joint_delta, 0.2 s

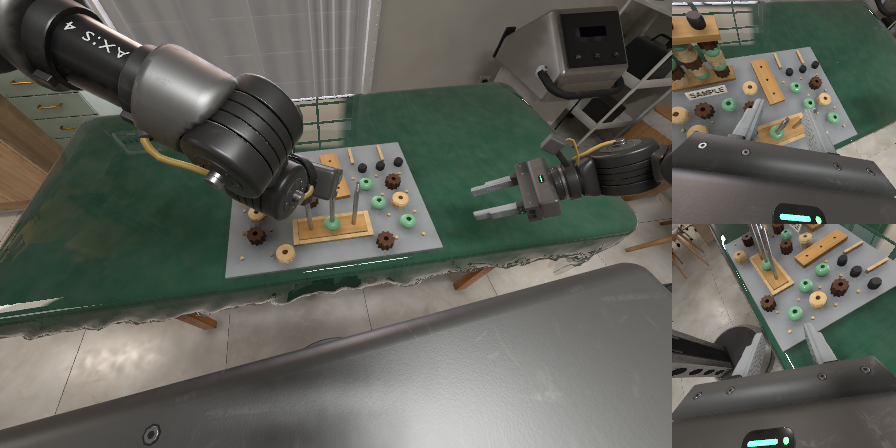R joints 100 102 -105 128 -46 24 -121, 357 -391 174, 33 69 -65, 90 -43 0, 54. L joints 115 -4 -105 128 -68 -40 8, 464 -76 237, 63 -44 -64, -57 -82 0, 54. Torso joints 677. Camera 118 -17 594, 52 -13 -84, -24 -97 0

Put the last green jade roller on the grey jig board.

R501499502502499499504500 L546420458464493526622500 T499
